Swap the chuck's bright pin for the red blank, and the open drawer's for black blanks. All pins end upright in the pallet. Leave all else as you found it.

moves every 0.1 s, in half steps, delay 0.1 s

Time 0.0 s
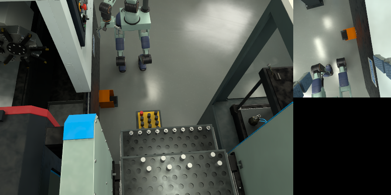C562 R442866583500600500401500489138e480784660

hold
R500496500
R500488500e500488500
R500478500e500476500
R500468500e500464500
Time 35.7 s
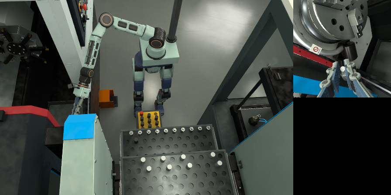C562 R400863415473548416431551551013e447787543

R542498500522482520500
R539500501522482520500
R540502501522482520500
R542500500521482518500
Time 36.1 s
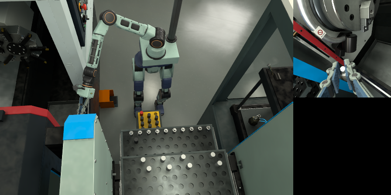C562 R409864415476557422418532548013e453775537

R545500501521482518500
R547502502522482520500
R555506506522482520500
R562504508521480518500
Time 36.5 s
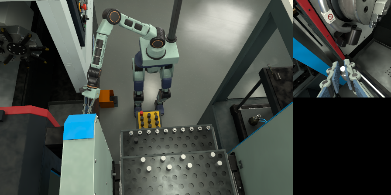C562 R419864415477566428409512539013e460764529

R567506510512476511500
R572512513505470502500
R574514518500466500500
R581512520497464499500
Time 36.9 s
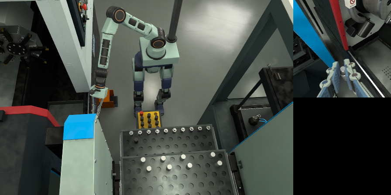C562 R433866418484571432403500523013e465759528

R592512521497464499500
R596514519497466499500
R598516521499464498500
R595516522500464500500
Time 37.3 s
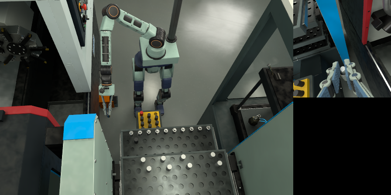C562 R452869423502571429400500497013e457769542

R593516523497464499500e466570542
R595518522499466498500e467572533
R596518521499466498500
R598518521500464500500
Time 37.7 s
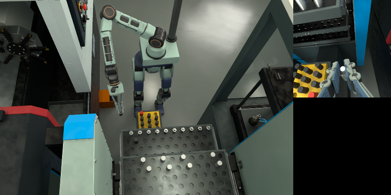C562 R472873427520571432404499471013e450782551

R596518521500464500500
R596516521499466498500
R597518523499470498500e488534485
R596520526500472500500
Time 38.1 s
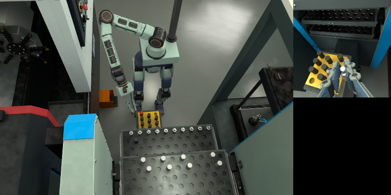C562 R493877432537571440415499447013e446792551

R595522528500478500500
R592522527500484500500e505466447
R592522527502488499500
R589522524502488499500e539406395
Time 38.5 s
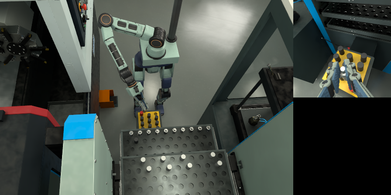C562 R513882438547570446425499434013e446790543

R572526524502490499500e578372360
R545524514502494499500e588394370
R530522506501496502500
R520532503
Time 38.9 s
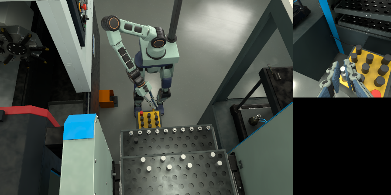C562 R528887442551570450430500429013e460767517

R509544501
R504548499
R502542499
R501530502
